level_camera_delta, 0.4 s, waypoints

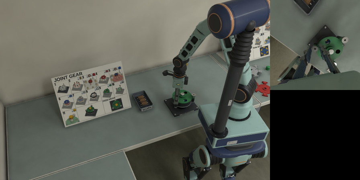R 220 1114 1147, 0 100 1, 19 -1 98, 33. Base. Camera 1224, -2 67 74, 100 2 0

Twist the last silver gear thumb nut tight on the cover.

R500502500501417499500
